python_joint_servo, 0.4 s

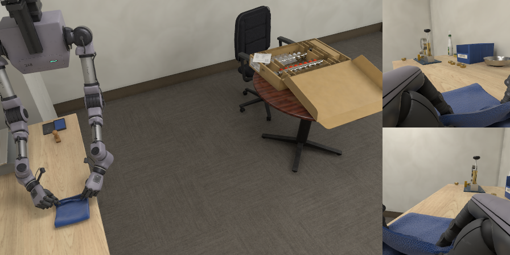R joints 18 -5 52 72 -30 -49, 580 -50 37, 23 63 -74, 94 4 33, 1, tips 15 30 125, 20 46 124, 5 45 63, -12 43 56, -28 40 50. L joints 17 -3 56 69 -32 -46, 578 72 41, 23 -62 -75, -94 6 -33, 1, tips 14 -30 125, 20 -46 124, 5 -45 63, -12 -43 56, -28 -40 51. Torso joints 718. Base. Camera 1688 397 1322, -74 17 -65, 25 97 -4
right.servo_j([0.323, -0.088, 0.910, 1.261, -0.521, -0.860])
right.gripper.move(0.001)
right.move_thumb(0.015, 0.030, 0.125)
right.move_index(0.020, 0.046, 0.124)
right.move_middle(0.005, 0.045, 0.063)
right.move_ring(-0.012, 0.043, 0.056)
right.move_little(-0.028, 0.040, 0.050)
left.servo_j([0.297, -0.060, 0.977, 1.198, -0.557, -0.796])
left.gripper.move(0.001)
left.move_thumb(0.014, -0.030, 0.125)
left.move_index(0.020, -0.046, 0.124)
left.move_middle(0.005, -0.045, 0.063)
left.move_ring(-0.012, -0.043, 0.056)
left.move_little(-0.028, -0.040, 0.051)
torso.move(0.718)
base.move(0.000, 0.000, 0.000)

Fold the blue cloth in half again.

right.servo_j([0.307, -0.094, 0.949, 1.216, -0.527, -0.815])
right.gripper.move(0.020)
right.move_thumb(0.015, 0.019, 0.125)
right.move_index(0.022, 0.073, 0.126)
right.move_middle(0.005, 0.043, 0.071)
right.move_ring(-0.012, 0.040, 0.066)
right.move_little(-0.027, 0.037, 0.058)
left.servo_j([0.287, -0.064, 1.008, 1.165, -0.564, -0.761])
left.gripper.move(0.020)
left.move_thumb(0.015, -0.019, 0.125)
left.move_index(0.022, -0.069, 0.126)
left.move_middle(0.005, -0.044, 0.071)
left.move_ring(-0.012, -0.040, 0.065)
left.move_little(-0.027, -0.037, 0.057)
